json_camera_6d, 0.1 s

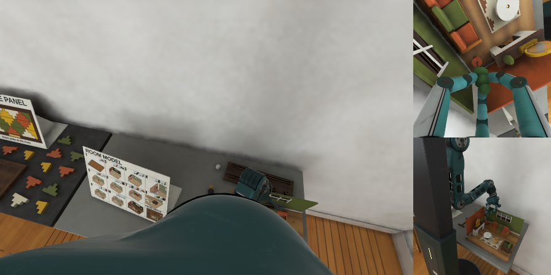R 167 263 739, -17 61 78, -94 13 -31, 23, tips 0 -19 152, 18 10 152, -17 10 152. Base. Camera 922, 0 -55 -83
{"arm": {"position": [0.167, 0.263, 0.739], "rotation": [0.291, 0.784, -0.549, -0.941, 0.131, -0.312], "gripper": 0.023, "thumb": [0.000, -0.019, 0.152], "index": [0.018, 0.010, 0.152], "middle": [-0.017, 0.010, 0.152]}, "base": [0.000, 0.000, 0.000]}

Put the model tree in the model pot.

{"arm": {"position": [0.166, 0.265, 0.741], "rotation": [0.291, 0.791, -0.538, -0.938, 0.124, -0.325], "gripper": 0.008, "thumb": [0.000, -0.010, 0.148], "index": [0.006, 0.004, 0.146], "middle": [-0.004, 0.002, 0.146]}, "base": [0.000, 0.000, 0.000]}
